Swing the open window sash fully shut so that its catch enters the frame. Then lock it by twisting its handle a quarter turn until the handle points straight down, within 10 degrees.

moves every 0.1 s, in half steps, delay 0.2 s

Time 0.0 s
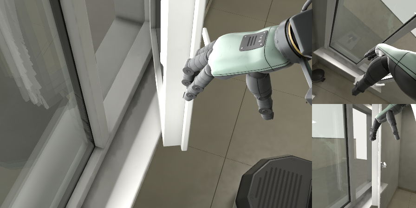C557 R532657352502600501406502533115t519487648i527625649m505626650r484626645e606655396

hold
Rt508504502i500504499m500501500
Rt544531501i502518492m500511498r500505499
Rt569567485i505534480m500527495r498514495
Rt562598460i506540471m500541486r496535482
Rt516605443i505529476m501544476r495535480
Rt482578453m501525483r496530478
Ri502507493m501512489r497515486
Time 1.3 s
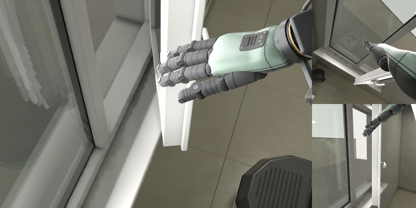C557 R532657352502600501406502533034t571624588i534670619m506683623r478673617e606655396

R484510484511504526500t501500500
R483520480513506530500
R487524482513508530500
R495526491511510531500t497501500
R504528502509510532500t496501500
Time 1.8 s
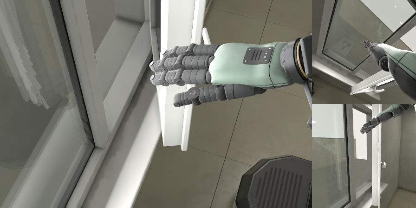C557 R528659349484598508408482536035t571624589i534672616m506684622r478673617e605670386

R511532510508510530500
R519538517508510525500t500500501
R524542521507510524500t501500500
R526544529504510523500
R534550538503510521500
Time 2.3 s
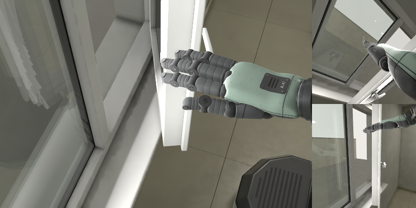C557 R528667350459589518420455541034t567625589i534672616m506684622r478673617e607700374

R539554547503510521500
R543558554504510519500
R549562560503510517500
R550564566503510517500
R547564570502510515500t501500500
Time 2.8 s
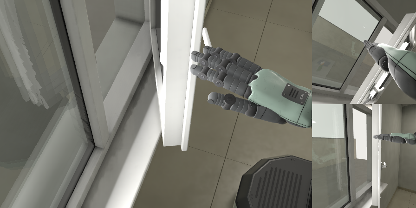C557 R537680360442578523435439545035t569624589i534672616m506684622r478673617e612732372

R542564573501508513500
R538562577500508512500
R533564580499506510500
R524564581500504507500
R519566584500504507500t498501500
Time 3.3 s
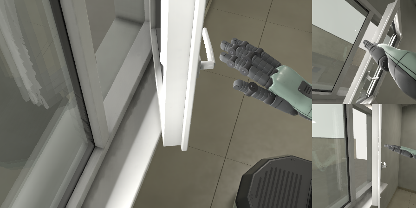C557 R549697380433569527448430549035t571624589i534672616m506684622r478673617e620762380

R514564587500504507500
R507564588498502504500
R500562588497500502500t500500501
R498556580497500502500t501499500
R496550569497500502500
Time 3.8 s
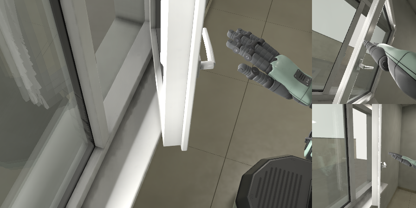C557 R554714402429564527454427551035t570624589i534672616m506684622r478673617e624784397

R495540556
R496528541498500501500t497502500
R500516523
R500506507t499501500
Rt499500500
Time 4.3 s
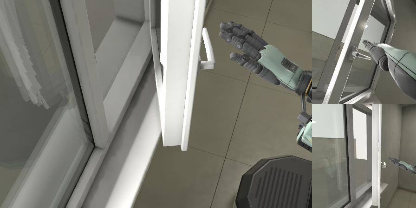C557 R553726419427564525454428553036t572623589i534672616m506684622r478673617e626797413

hold
R500500500499500498500
R494504506500498500500
R484510512503496501500t497501500
R475516517503494501500t500500501
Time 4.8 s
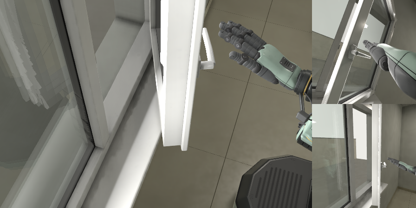C557 R552727421427564524454429553035t570624589i534672616m506684622r478673617e626798414

R470522520502494499500t501500500
R465526520503494501500
R466526517503494501500
R469526514503494501500t501499500
R469522511503494501500t499500500
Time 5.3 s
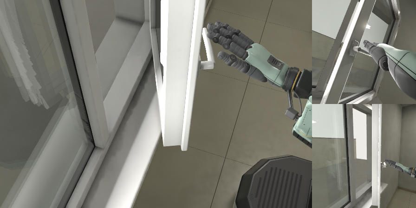C557 R545732425426564522452427549035t569624589i534672616m506684622r478673617e626801423

R469516506503496501500
R463512501504498500500
R450512497509496499500t499499502
R436512498511496498500t499499503
R425514502512496497500t499499504r500498503
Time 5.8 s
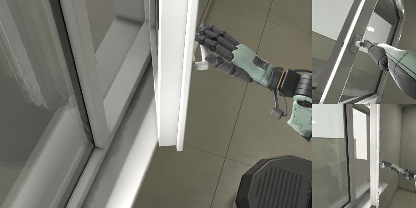C557 R537736427424562521451425545034t569625587i534672616m506684622r477675615e626804430

R420516505514494496500
R414518511515494494500t501497505r500498503
R411518517515494494500
R416516519514494496500t502497504
R428510519512496497500t501498503r500497503
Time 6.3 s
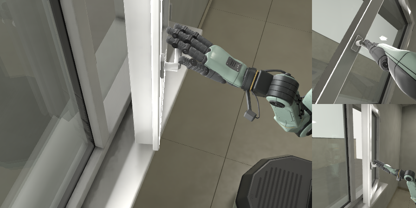C557 R519737428424560525449421534033t568626586i534672616m506684622r477674616e619802433

R446506518510496497500t502500499
R460504514505496497500t501500499
R467502510503496498500t501500499r499497503
R472502507503498498500t500501499r499497503
R476504507503498498500t498501499i500498501
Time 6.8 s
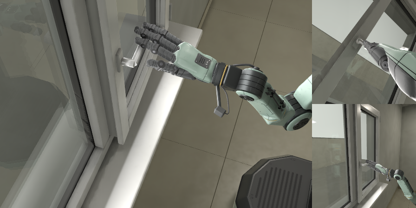C557 R501739433424559528445419523036t570623590i534673615m506684622r478674616e611799437

R481504507
R484504505502500499500t501500500i501498502
R486504504502500499500t499500500
R486502504t498501500i501499501r501498503
R484502505i500497503
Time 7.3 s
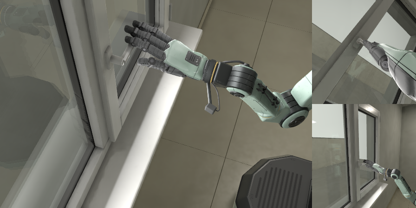C557 R495739435424559529445419520036t570624589i534672615m506684622r477673616e608798438

R484504505
R484504505i500499502
R481504507
R479504508i500499503
R479506508i499497504r500497504
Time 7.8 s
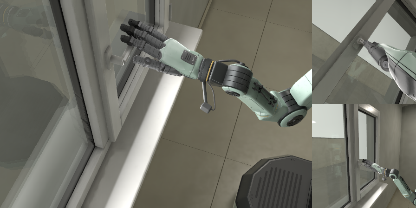C557 R493738436424558529446418519034t569624589i535672615m506684622r477674616e607797439

R478508506
Rr500498502
R488512503i500498503r500496504
Ri500498503
R488512503t499500501i500498502r500498502
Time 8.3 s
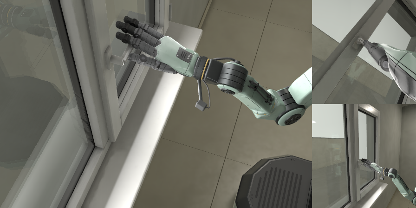C557 R490737437423557529446418519035t569624589i534672616m506684622r477674617e605796439

Ri500494506r500499500
R487522501496500493500i500493507
R486536496490500494500t501499500i500495504r500501498
R481548490485500497500i499491508r500503498
R472558484477500500500t500500499i499494505
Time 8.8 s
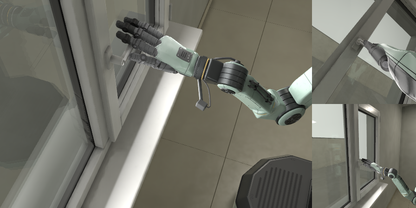C557 R490737437422556527448417520036t569624589i535673615m506684622r478671619e605796439

R468562477469500502500t499501500r499499501
R466562469464500502500t499501500i499495504m500497503r499496506
R465556465461498504500i499494506m500496505
R465552460461498504500i499494506m500495506r499493510
R463550457461498504500t501499500i499495506m499496505r499489515
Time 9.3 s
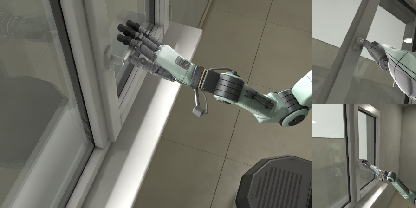C557 R487741432417554516454419537037t569624589i535672614m506688617r478681606e607797438

R464548454459496505500m499495506r499487517
R465544451459496505500t500500501i499495506m499495506r499487516
R468542445460496507500m499495506r498488515
R470538441460496507500i499495507m499495507r498487515
R473532437460496507500t499500500i499495507m500495507r498487515
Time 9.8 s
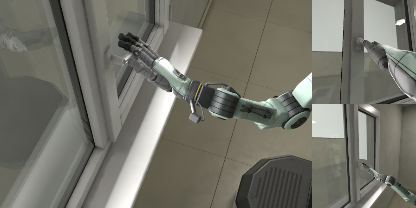C557 R484744423410544499465432564036t570624589i535671615m506685619r478679609e607796435

R474526432461498509500i499494508m500494507r499486515
R475522429460498511500i499494508m500495506r499487514
R475518425460498511500i499494507r500486514
R478512423462498510500m500495505r500486514
R481506423463498512500i499493508m500496504r500488512
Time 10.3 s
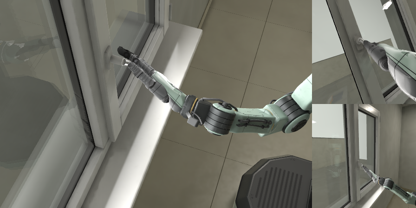C557 R481743413406530487473453584036t569624589i535673614m506683622r477673617e606793429

R482498425463500512500i500493508m500496504
R478492427463500512500
R476488431463500512500m500499502r501490511
R476486435468498512500i501492509m501499501r501490511
R475486438471498510500m501499501r501490511
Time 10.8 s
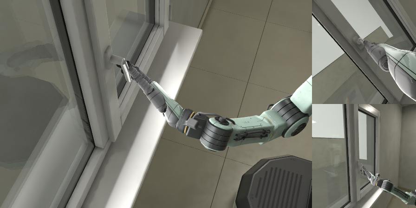C557 R478739403402513483481480596034t569624589i533673615m505681624r476672618e602787422

R478488443477496509500m501499501r502490511
R480490447483496507500i501492509m501499501r502490511
R482492453489494504500i501491510r502490511
R484494453492494502500r502490511
R485496455495494503500m500499501
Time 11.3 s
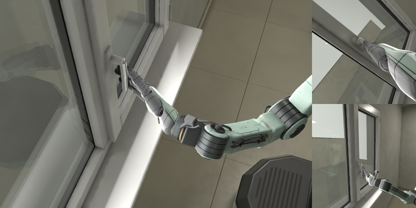C557 R476734399401502484484499599035t569624589i534673614m506683623r476675615e598781416

R485498455i501490510r502489512
Ri501490511m500499501
Rr502488513
R486500457m500499501r502487513
R488502468501492502500i502489511r502486514
R490504483503492501500r502485514
R503504494504492500500i501490511
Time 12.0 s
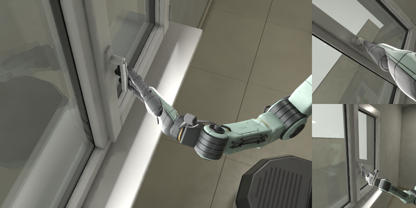C557 R476733399401500485485503599035t569624589i534673614m506683622r477675615e597779416

R522504499506494499500i501491509m500501499r501487511
R537506499510494497500i500494507r501490509
R544510500516498495500i500494506r500495505
R555514496524500493500i499498502
R567520491531500489500i499507492r499507494
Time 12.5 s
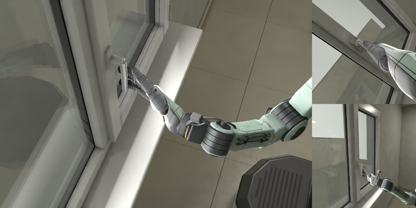C557 R480735400402503482482498598031t569624589i536664625m506683623r479661628e602785419

R575522486532500488500i499510489r499510491
R579522481533500490500i500508492r499511490
R574518480533500490500i500504496r499508492
R562516480529500490500r499505495
R548512483521500492500i500501499
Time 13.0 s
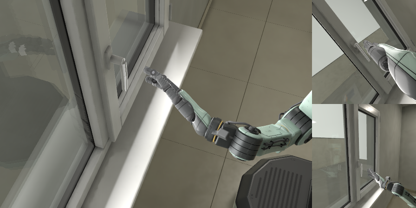C557 R499741398403517485480472594034t569624589i535670617m506683622r478669622e614795421

R532510488513500495500
R518504494
hold
R500500500
hold
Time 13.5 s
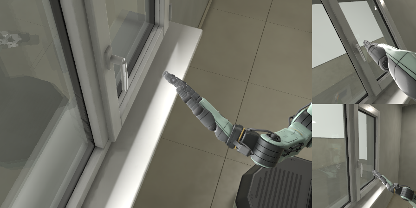C557 R510744394404526488478458588035t569624589i535672616m506683622r477674617e622799422

hold
hold
hold
hold
hold
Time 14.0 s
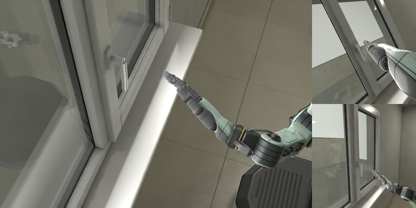C557 R510744394404526488478458588035t569624589i535672616m506683622r477674617e622799422

hold
hold
hold
hold
hold
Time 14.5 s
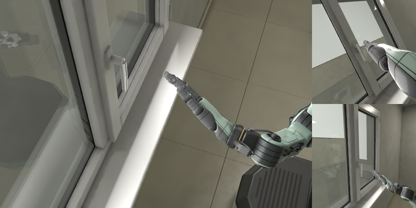C557 R510744394404526488478458588035t569624589i535672616m506683622r477674617e622799422

done
